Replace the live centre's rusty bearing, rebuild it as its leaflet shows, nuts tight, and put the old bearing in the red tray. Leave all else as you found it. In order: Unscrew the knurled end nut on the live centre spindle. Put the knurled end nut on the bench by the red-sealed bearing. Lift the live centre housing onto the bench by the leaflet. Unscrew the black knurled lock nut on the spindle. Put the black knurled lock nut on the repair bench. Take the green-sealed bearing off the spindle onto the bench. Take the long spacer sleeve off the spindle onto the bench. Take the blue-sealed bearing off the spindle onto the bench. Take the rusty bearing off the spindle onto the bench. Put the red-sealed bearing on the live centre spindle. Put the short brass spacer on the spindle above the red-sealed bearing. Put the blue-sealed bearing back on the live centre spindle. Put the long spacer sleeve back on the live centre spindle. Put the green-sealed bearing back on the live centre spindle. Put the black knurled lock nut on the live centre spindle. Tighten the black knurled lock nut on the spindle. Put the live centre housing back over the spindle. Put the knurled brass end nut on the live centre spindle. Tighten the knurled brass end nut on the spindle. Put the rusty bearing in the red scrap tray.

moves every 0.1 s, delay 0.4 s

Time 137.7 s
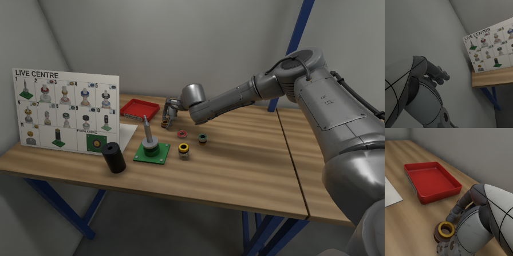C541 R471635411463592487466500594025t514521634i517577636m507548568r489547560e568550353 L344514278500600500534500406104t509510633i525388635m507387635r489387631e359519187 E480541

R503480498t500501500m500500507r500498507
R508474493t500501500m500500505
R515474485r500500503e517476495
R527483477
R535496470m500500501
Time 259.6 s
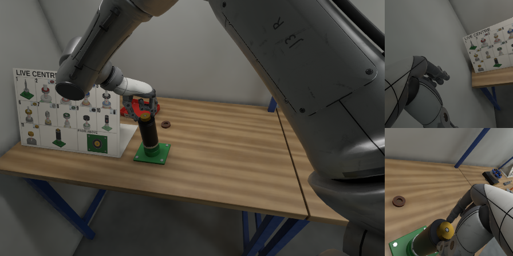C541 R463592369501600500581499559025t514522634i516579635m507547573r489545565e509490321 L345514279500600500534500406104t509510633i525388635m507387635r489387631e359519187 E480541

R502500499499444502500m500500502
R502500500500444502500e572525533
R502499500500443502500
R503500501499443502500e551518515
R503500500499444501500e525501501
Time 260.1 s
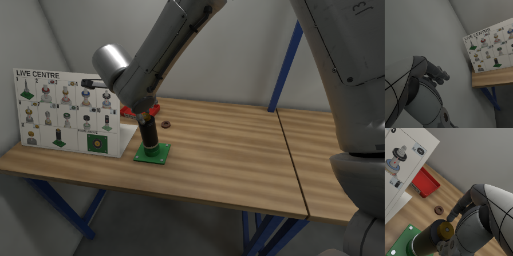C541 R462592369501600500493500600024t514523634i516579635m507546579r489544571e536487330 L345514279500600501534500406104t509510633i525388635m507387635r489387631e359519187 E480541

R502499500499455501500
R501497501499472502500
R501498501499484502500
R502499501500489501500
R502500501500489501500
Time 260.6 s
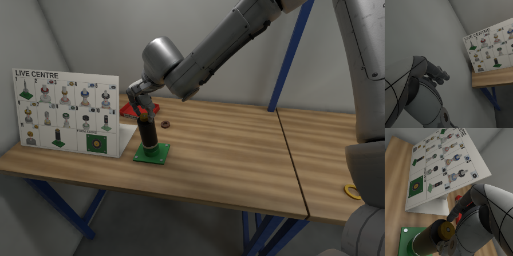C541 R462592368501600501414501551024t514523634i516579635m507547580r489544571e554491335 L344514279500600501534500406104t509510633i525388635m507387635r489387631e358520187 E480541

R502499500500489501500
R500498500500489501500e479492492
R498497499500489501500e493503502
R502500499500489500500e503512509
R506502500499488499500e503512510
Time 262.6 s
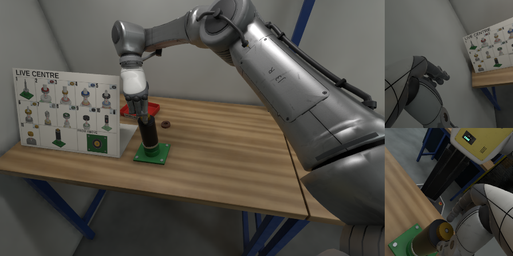C541 R463591368499600499531500405024t514523634i516579635m507547580r489544571e520525344 L345514278500600501534500406104t509510633i525388635m507387635r489387631e359520187 E480541

Rt501504500i500495500
Rt501507500i500492500
Rt501510500i500490500
Rt501503500i500495500
Rt500501500
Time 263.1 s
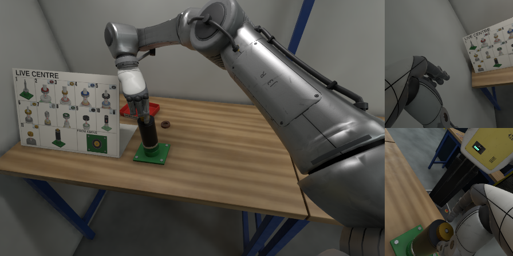C541 R463592368500600499534499406023t514523634i516578635m507547580r489544571e518525343 L345514278500600500534500406104t509510633i525388635m507387635r489387631e359519187 E480541

Rt500507498i501492497m500500498r500500499
Rt501514496i502486495m500500496r500500497
Rt501517495i502483495
R502499499500506500500t501516496m500500497r500500497
R502499499500514500500t501516496m500500497r500500497
R502499499501525501500t501516495i503484495m500500497r500500497e516496506
R502499500501534501500t501516495m500500497r500501497
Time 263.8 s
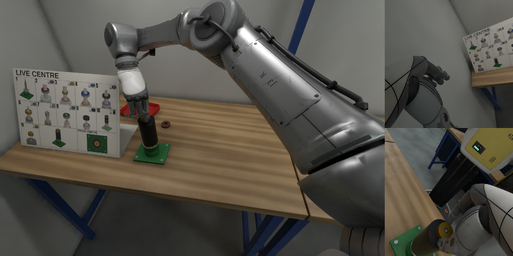C541 R463592368500600499534499406014t515529634i516571635m507547577r489544569e518525344 L345514278500600501534500406104t509510633i525388635m507387635r489387631e359519187 E480541

R502499500500544501500t501516495m500500497r500501497
R502500500500551501500t501516496m500500497r500501497
R502499499500556501500t501516496m500500497r500501497e552478503
R503499499500557501500t501516496m500501497
R503499499500557502500t501517496r500501499
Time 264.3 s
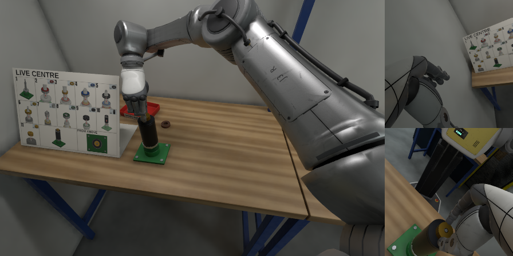C541 R463592368501600500495500400014t515529634i517570635m507547573r489544564e529522347 L345514278500600501534500406104t509510633i525388635m507387635r489387631e359519187 E480541

R502499499500557502500t501517496m500501498r500501499
R502499499500558502500t501517496m500501499e528466484
R502499498501557501500t502517496
R502499498501557501500t502517496
R500499497501556501500t501516496
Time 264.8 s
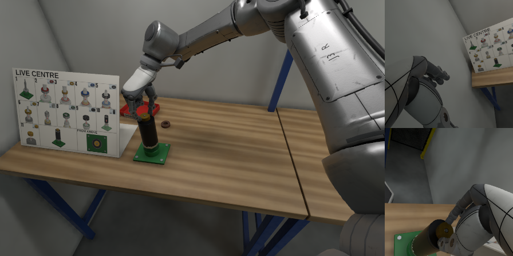C541 R462592368501600500414501449014t515529634i517570635m507548568r489546561e554508345 L345514278500600501534500406104t509510633i525388635m507387635r489387631e359519187 E480541

R498496497501542502500t502517496
R501497498501525501500t502517495i502485496e481480484
R503499498501515499500t502518495e491492493
R504501498501513498500t502520494i502487496
R502500498501512499500t502517495i502485495
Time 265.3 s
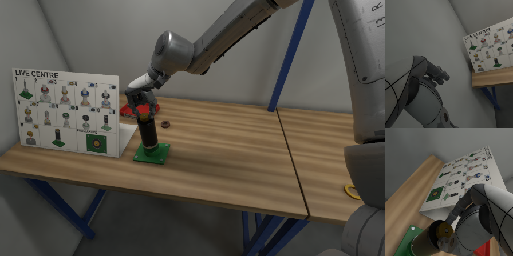C541 R462591369499600499410500544015t515529634i517570635m507549567r489546560e548486331 L344514278500600500534500406104t509510633i525388635m507387635r489387631e359519187 E480541

R502500499501511500500t502516495i502484495e492498498
R502500499501511500500t502516496e493499499
R502500498501511499500t502516496e493500499
R501499498500511499500t502516496
R501500499500513500500t502516496e491500499
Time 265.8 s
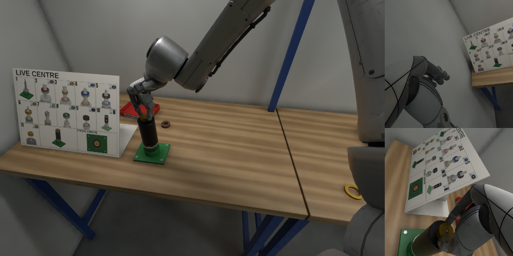C541 R462591369499600500425499566014t515529634i517571635m507549567r489546560e546483329 L345514279500600500534500406104t509510633i525388635m507387635r489387631e359519187 E480541

R501499499500528500500t501516496e488505503
R501499499500545500500t502517496e482513508
R501500498500554499500t502517495i502485496e472517509
R501500498500557499500t502517495
R501500498500557498500t502517495
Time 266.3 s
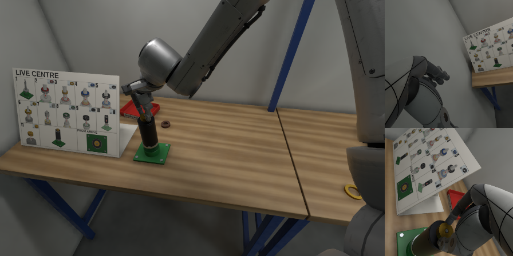C541 R462591369499600500442499581015t515529634i517570635m507549567r489546560e544484329 L345514279500600500534500406104t509510633i525388635m507387635r489387631e359519187 E480541

R501500498500557498500t502517495
R501500498500557499500t502517495e447514489
R501500498500557499500t502516495
R502500498500557499500t502516495e456525495
R501500498500557499500t502516495e459529496
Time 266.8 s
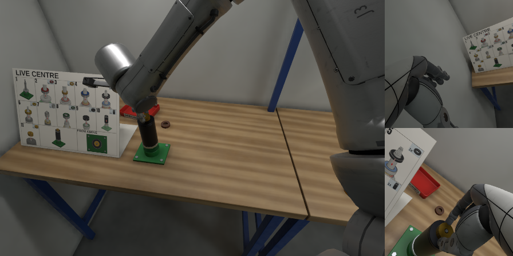C541 R463592369499600500533500594014t515529634i517571635m507549567r489546560e525489328 L344514279500600500534500406104t509510633i525388635m507387635r489387631e359519187 E480541

R501500498500557499500t502517496
R501500498499554499500t502517496e469532499
R501500498499536500500t502517496e475521496
R500499498500515500500t502518495
R500499498500503500500t502517495
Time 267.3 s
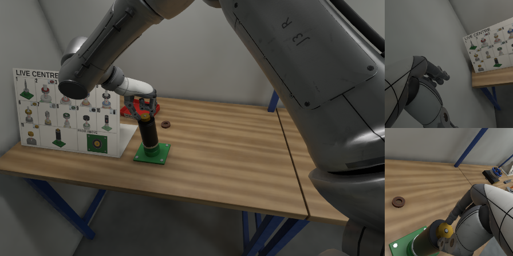C541 R464592369500600501599500511014t515529634i517570635m507549567r489546560e506500326 L345514279500600500534500406104t509510633i525388635m507387635r489387631e359519187 E480541

R501500499t502517495
R502499499500500500500t502517495
Rt502517495
Rt502517495
hold
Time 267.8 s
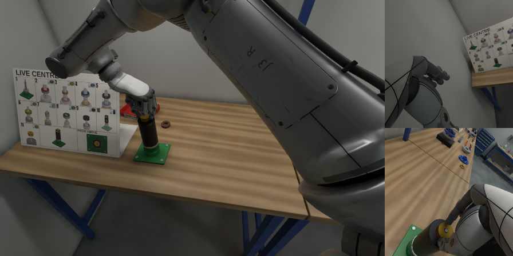C541 R463592369501600500598499479014t515529634i517570635m507549567r489546560e500504324 L345514279500600501534500406104t509510633i525388635m507387635r489387631e359519187 E480541

R501499499t502515496i502486496
R501499499500498501500t501507499i501494499
R500500499500496501500t500499500i500501500
R500500499500492500500
R500500499500488500500t500499500
R501499499500479500500t500499500i500500499
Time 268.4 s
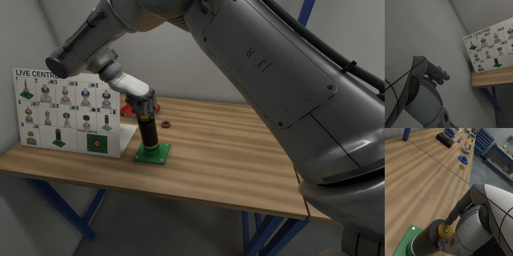C541 R464592369501600500598499480015t515529634i517571635m507549567r489546560e500504324 L345514279500600500534500406104t509510633i525388635m507387635r489387631e359519187 E480541

R502499499500469500500t500498500i500501500
R502499499500458500500t499495500i500505500m500499502r500499502e511477491
R501498499500450501500t499496500i500505500m500499506r500499505
R502498499501445501500m500498508r500497507
R502498500501444501500m500499508r500498507e531472498
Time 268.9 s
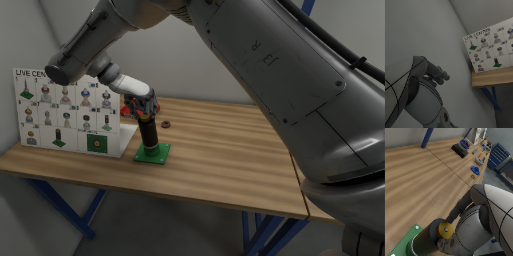C541 R463592369501600500599499510019t515527634i517574635m507549567r489546560e502499323 L345514279500600500534500406104t509510633i525388635m507387635r489387631e359519187 E480541

R503499500500443500500m500500506r500499506e542482510
R502500499499443501500e556494524
R502501499499443501500m500500502e569508534
R503500499500443502500m500500501r500500501
R502499499500443502500e572525532
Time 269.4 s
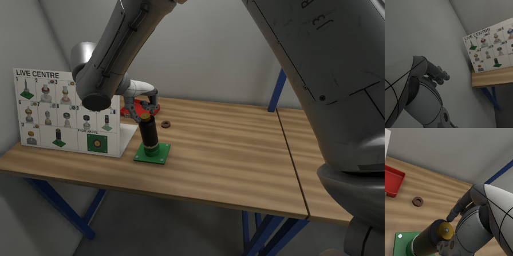C541 R463592370502600501549499587024t514523634i517579635m507547578r489543569e517486322 L345514279500600501534501406104t509510633i525388635m507387635r489387631e359519187 E480541

R502499499499444502500
R502499501499444502500e548516513
R502500501499444502500e523499499
R502499500500456502500
R501498500500473502500
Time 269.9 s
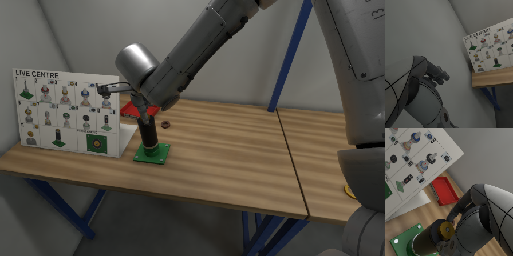C541 R462592368502600501452500588024t514523634i517579635m507547580r489543571e550493336 L345514279500600501534501406104t509510633i525388635m507387635r489387631e359519187 E480541

R502498501499484501500
R502499501499488501500
R502499500500489500500
R502499501500489500500
R499497501500488501500e484497497
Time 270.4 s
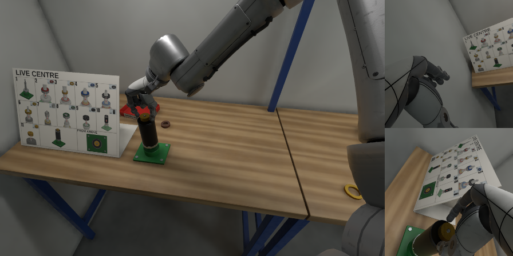C541 R462592368500600501408500539024t514523634i517579635m507547580r489543571e553489334 L344514279500600501534500406104t509510633i525388635m507387635r489387631e359519187 E480541

R500498499500488501500e499508507
R504501499500488500500e503511509
R504502500499479500500e498514511
R501500499499462500500e495526518
R500500499499448500500e495542527
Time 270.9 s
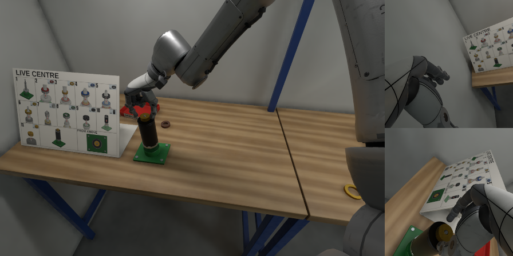C541 R462591369499600501402499519024t514523634i517579635m507547580r489543571e548486332 L345514279500600501534500406104t509510633i525388635m507387635r489387631e359519187 E480541

R502501500500444499500e492553531
R503501501499443499500e485561530
R503500501499444499500e473560524
R503500501499444499500
R501499500499444499500
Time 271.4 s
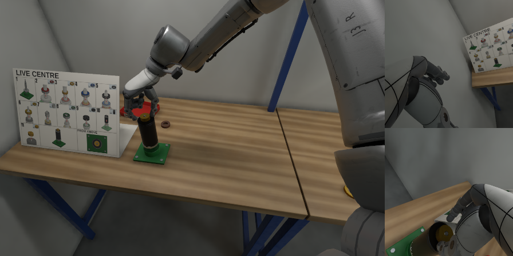C541 R462592368499600501413500451024t514523634i517579635m507547580r489543571e547501341 L344514279500600501534501406104t509510633i525388635m507387635r489387631e359519187 E480541

R500499498499443499500
R499500498500443499500
R500500498500455499500
R501499498500477499500
hold
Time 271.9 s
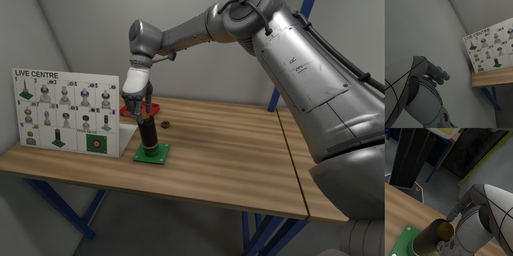C541 R463592368499600500494500400024t514523634i517579635m507547580r489543571e528522346 L344514278500600501534501406104t509510633i525388635m507387635r489387631e359520187 E480541

hold
hold
Rt500503500i499497500
Rt501506500i500494500
Rt502509500i500491500
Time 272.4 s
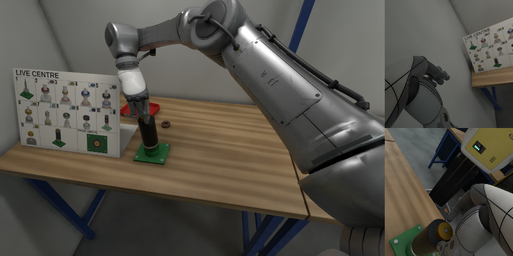C541 R463592368500600500534500406024t514523634i517579635m507547580r489543571e518525343 L345514279500600500534500406104t509510633i525388635m507387635r489387631e359519187 E480541

Rt500501500i500498500
Rt500504499i500496499m500500499r500500499
Rt500510497i501490497m500500497r500500497
Rt501516496i502485496m500500496
Rt501515496r500500497
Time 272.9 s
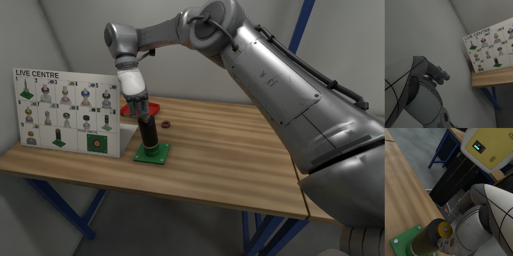C541 R463592368500600500534500406017t515527634i516573635m507547580r489543571e518525343 L345514278500600500534500406104t509510633i525388635m507387635r489387631e359519187 E480541

R502499499500504500500t501516496i502485496m500500497r500500497
R502499499500511500500t501516496m500500497r500500497
R502499499500521500500t501516496m500500497r500501497
R503499498500531500500t501516496m500500497r500501497e523495507
R503499499500541501500t501516496m500500497r500501497
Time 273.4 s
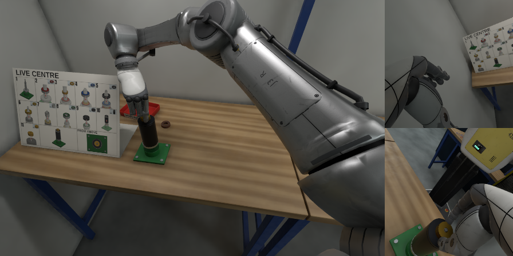C541 R463592368500600500532500405014t515529634i517571635m507547575r489544567e518525344 L345514278500600501534500406104t509510633i525388635m507387635r489387631e359519187 E480541

R503499499500549501500t501516496m500500497r500501497
R503499499500555501500t501516496m500501497e551480505
R503499499500557501500t501516496r500501498
R503499499500557502500t501516496r500501499
R503499498500557502500t501516496m500501499
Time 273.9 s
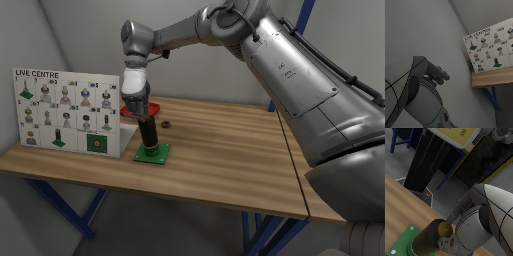C541 R463592368501600500474500404014t515529634i516571635m507547570r489545562e533520347 L345514278500600501534500406104t509510633i525388635m507387635r489387631e359519187 E480541

R502499498500557502500t501516496e531467485
R502499498501557501500t501516496
R502499497501557501500t501516496
R501499497501557501500t501516496
R499497497501548502500t501516496
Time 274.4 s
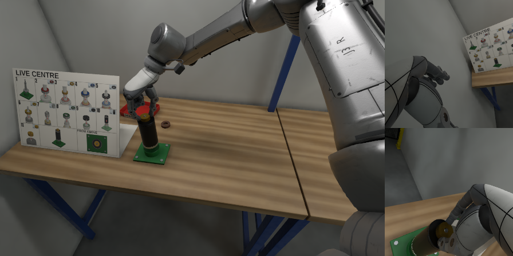C541 R462592368501600500404500471015t515529634i516571635m507549568r489546560e555505343 L345514278500600500534500406104t509510633i525388635m507387635r489387631e359519186 E480541

R500498498501532500500t501516496e473473479
R502499498501520499500t501517495
R504501498501516498500t501519495i502488497
R502500498501515499500t501517495
R501500498501515500500t500516496i502486496
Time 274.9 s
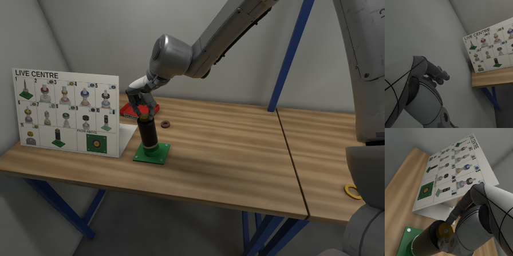C541 R461591369498600499416499554016t515527634i516569635m507549567r489546560e547485331 L344514278500600500534500406104t509510633i525388635m507387635r489387631e359519187 E480541

R501500498501515500500t500516496
R501500498501516499500t500516496e481494491
R500500499500529499500t500516496e473495489
R500500499500545500500t500516496e468500492
R500500498501555500500t500517495e469510500
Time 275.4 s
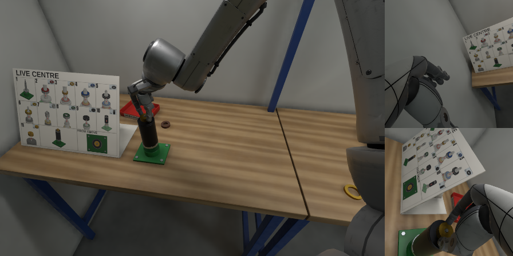C541 R462592369499600500434499575014t515530634i516571635m507549567r489546560e541481326 L345514279500600500534500406104t509510633i525388635m507387635r489387631e359519187 E480541

R501500498501557499500t500517495e471521510
R501500498500557498500t500517495e463521506
R501500498499557498500t500517495
R500500497500557499500t500517495
R500500497500557499500t500517495
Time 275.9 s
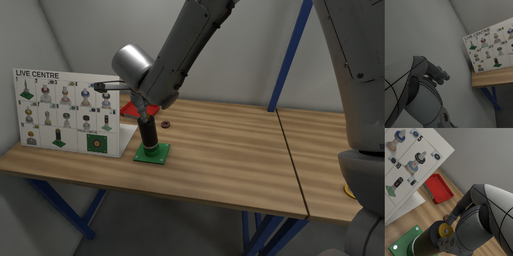C541 R462592370498600501504499600015t515529634i516571635m507549567r489546560e530484326 L344514279500600500534500406104t509510633i525388635m507387635r489387631e359519187 E480541

R501500497500557499500t500516495e458528497
R500500498499556499500t500516496
R500500498499556499500t500516496
R501500498499554499500t500516496e472534502
R501500498499537499500t500515496e478523497
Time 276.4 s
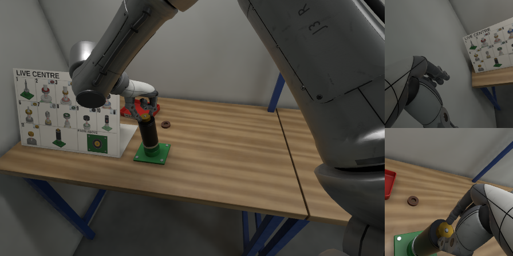C541 R463592369499600501587500549014t515530634i516571635m507549567r489546560e510493324 L345514279500600500534500406104t509510633i525388635m507387635r489387631e359519187 E480541

Rt500516495
R500499498500503500500t500516496
Rt500516496
Rt500516496
Rt500513497i502488497
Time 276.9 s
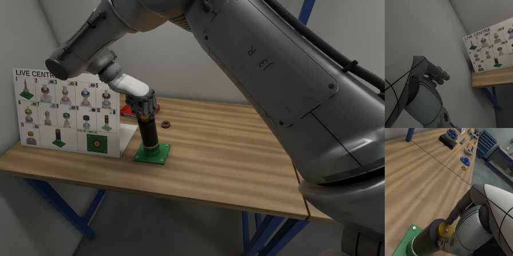C541 R464592369501600500598499479014t515529634i516571635m507549567r489546560e500504324 L345514279500600500534500406104t509510633i525388635m507387635r489387631e359519187 E480541

R501500498500498500500t500505499i501495499
R501500498500495501500t500499500i499500500
R501500498500491501500i500501500
R501500498500487500500t500499500
R501499500500477500500t500499500i500501500
R501499500500467500500t500498500i500502500e505483492
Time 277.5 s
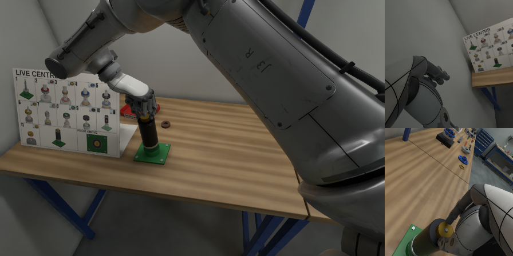C541 R463592369501600500598499482016t515529634i517572635m507549567r489546560e500504324 L345514279500600501534500406104t509510633i525388635m507387635r489387631e359519187 E480541

R502499500500456500500t499496500i500504500
R501498499500448500500
R502498499500444501500m500499503r500499502e527470495
R502498500500443501500m500498507r500499505
R502499499500443501500t500499500m500498508r500497507e546484512
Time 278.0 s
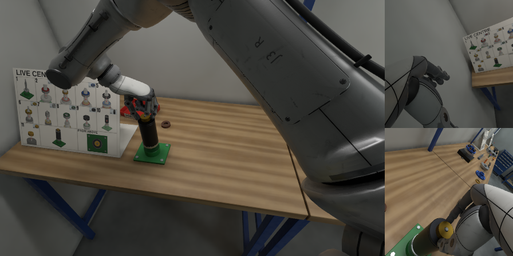C541 R463592369501600500598499520019t515527634i516575635m507549567r489546560e503496321 L345514279500600500534500406104t509510633i525388635m507387635r489387631e359519187 E480541

R502500498500443501500m499499507r500498507e563500530
R502500499500443502500m499500505r500499505
R502500500499444502500i500501500m500501504r500500503e572520535
R502499499499444502500r500500502
R502499500500443502500
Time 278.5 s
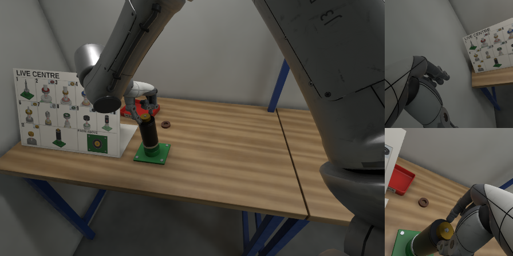C541 R463592369502600500536499593023t514523634i516578635m507546575r489544567e524486326 L345514279500600501534500406104t509510633i525388635m507387635r489387631e359519187 E480541

R502499500500443502500e542510509
R502499500499445501500
R502498500499458501500
R501498500499475502500
R501499500499485502500
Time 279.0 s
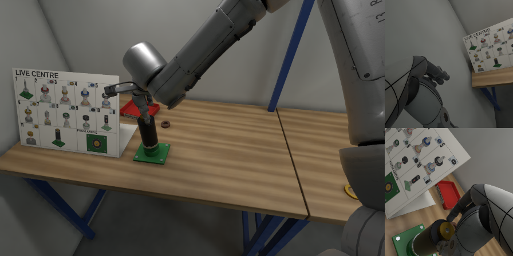C541 R462592368501600501440500580024t514523634i516579635m507547580r489543571e554493336 L344514279500600501534500406104t509510633i525388635m507387635r489387631e359519187 E480541

R502499501500487501500
R502499500500487500500
R500497501500487501500e479492493
R500498499500487501500e494505503
R503501499500487500500e501510508
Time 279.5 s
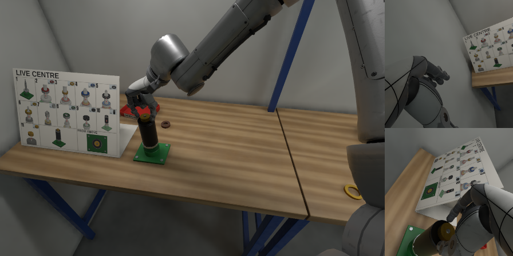C541 R462592368500600500407500536024t514523634i516579635m507547580r489543571e551488333 L344514279500600501534500406104t509510633i525388635m507387635r489387631e359519187 E480541

R504501500499478500500e499515511
R501499500499461500500e497527519
R501500499499448500500e497543528
R502501500499444499500e493555532
R502501501499443499500e485562530
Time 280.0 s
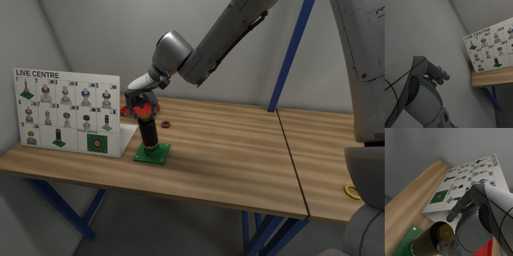C541 R462592368499600501401499512024t514523634i516579635m507547580r489543571e548489333 L345514279500600500534500406104t509510633i525388635m507387635r489387631e359519187 E480541

R503501502499444499500e471558522
R503500501499444499500
R501499499499444499500
R499499498499443499500
R499500498500443499500
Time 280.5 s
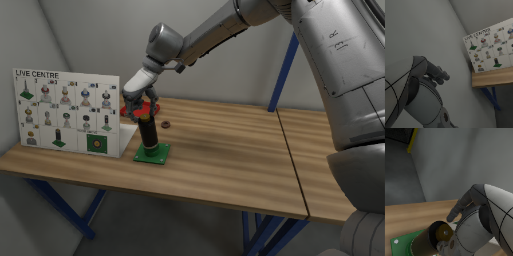C541 R462592368500600501431500427024t514523634i516579635m507547580r489543571e543513346 L344514279500600501534500406104t509510633i525388635m507387635r489387631e359520187 E480541

R500500498500455499500
R501499498500477499500
hold
R502500499500499500500
hold
